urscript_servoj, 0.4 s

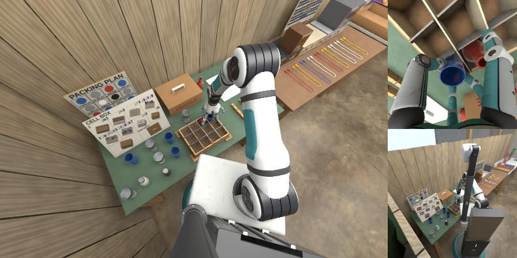R joints -25 52 102 -1 26 -24, 530 214 94, 0 -1 -100, 66 76 0, 49, tips 0 -32 146, 89 -29 145, 20 26 147, -19 27 146, -91 -30 145. Torso joints 861. Base. Camera 2 203 965, 41 10 -90, 24 -97 0
servoj([-0.4286, 0.9114, 1.7780, -0.0120, 0.4523, -0.4166])
rq_move(176)
set_thumb([0.000, -0.032, 0.146])
set_index([0.089, -0.029, 0.145])
set_middle([0.020, 0.026, 0.147])
set_ring([-0.019, 0.027, 0.146])
set_little([-0.091, -0.030, 0.145])
set_torso([0.861])
set_base([0.000, 0.000, 0.0000])

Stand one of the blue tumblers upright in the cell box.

servoj([-0.4277, 0.9142, 1.7762, -0.0118, 0.4509, -0.4176])
rq_move(166)
set_thumb([0.000, -0.036, 0.147])
set_index([0.089, -0.029, 0.146])
set_middle([0.022, 0.028, 0.147])
set_ring([-0.020, 0.030, 0.146])
